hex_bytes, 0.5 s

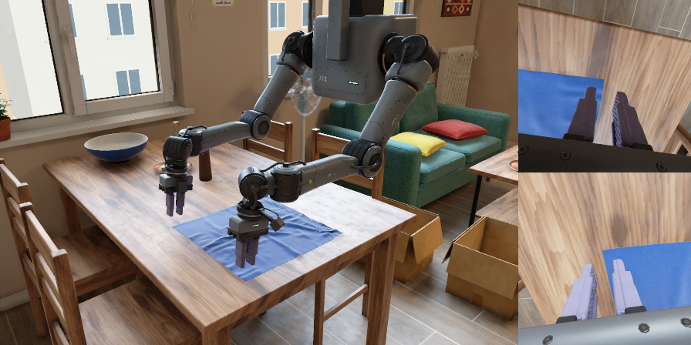R -283 598 1223, -12 99 -9, 77 15 62, 23. L -46 598 928, -12 99 -9, -77 -15 -62, 23. Base. Camera 658, -1 36 93, 100 2 0

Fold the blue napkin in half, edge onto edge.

7C38229FE5D07F77E9C1E7957C49FFA2E806801C22800800800
